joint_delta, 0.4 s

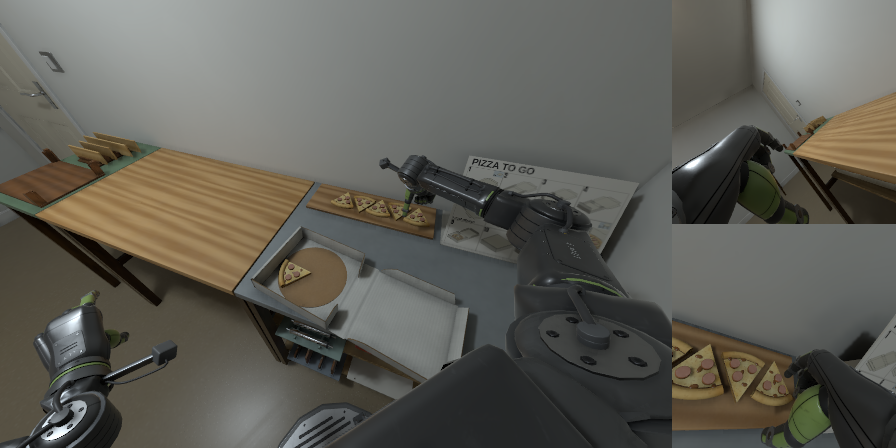R joints 58 61 -64 77 39 -81 87, 528 -536 922, 0 0 -100, 35 -94 0, 49, tips 15 3 125, 15 91 125, 6 44 74, -10 40 66, -21 39 59. L joints 52 67 -90 136 -29 -86 103, 459 278 1002, 68 19 -71, -68 -18 -71, 57, tips 15 2 125, 15 -96 126, 6 -44 74, -10 -40 66, -21 -39 60. Torso joints 475. Base. Head -26 45. Camera 96 -36 1446, 64 -31 -71, -43 -90 0

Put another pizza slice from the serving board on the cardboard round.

R518443504356486464557501t500500500i500499500m500500500r500500500l500500500 L500500500501501500499499t500500500i500500500m500500500r500500499l500500500 B500500500 E500500
